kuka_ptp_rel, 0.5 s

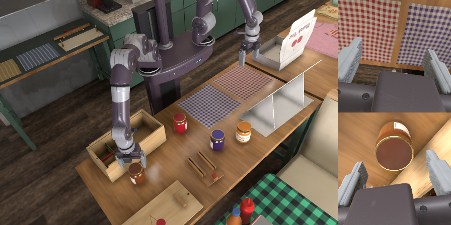R joints 47 49 18 77 1 35 -8, 377 -531 137, 1 0 -100, -64 -77 -1, 91. L joints 16 5 17 126 0 31 -15, 328 263 283, 0 0 -100, 0 -100 0, 94. Torso joints 806. Base. Camera 1033 -702 1092, -60 36 -71, 60 79 -10

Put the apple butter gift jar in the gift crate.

R: PTP_REL {A1 -0.07, A2 2.33, A3 0.25, A4 -1.51, A5 -0.03, A6 -0.91, A7 0.13}
R: GRIP(86.5)
